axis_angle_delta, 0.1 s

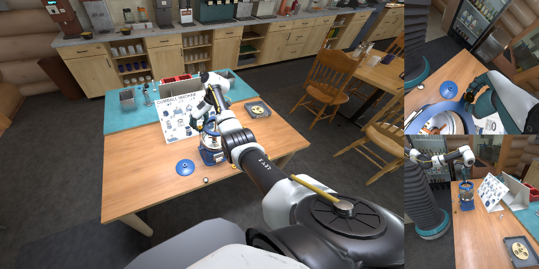R 564 -256 288, 0 1 -100, -4 100 1, 19, tips 15 29 124, 24 63 125, 6 63 125, -10 40 64, -21 39 58. Base. Head -25 48. Camera 64 -37 839, 61 -28 -75, -42 -91 0

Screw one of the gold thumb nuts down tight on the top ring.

position: 0.0 0.0 0.0; rotation: 0.00 0.00 -1.00 17.0; gripper: 0.3; thumb: 0.2 2.0 -0.6; index: -0.1 -1.0 -0.3; middle: 0.0 -0.9 -0.3; ring: 0.0 0.0 -0.3; little: 0.1 0.0 -0.2
base: 0.0 0.0 0.0
head: 0.1 0.1
